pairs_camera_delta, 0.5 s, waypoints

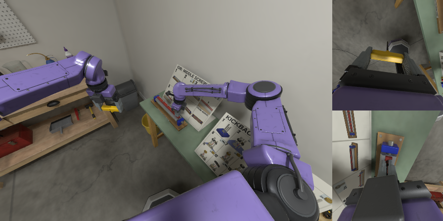R 76 24 765, 0 65 76, -54 64 -54, 8. L -259 -11 537, -1 65 76, 100 7 -5, 83. Base. Camera 689, 0 -65 -76

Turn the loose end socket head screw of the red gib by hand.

R: position x=-1 y=+1 z=+0 rotation rx=+0.1 ry=+24.4 rz=+28.6 grip=-8 | L: position x=+0 y=+0 z=+0 grip=-10 | base forward=+0 left=+0 turn_left=+0.0
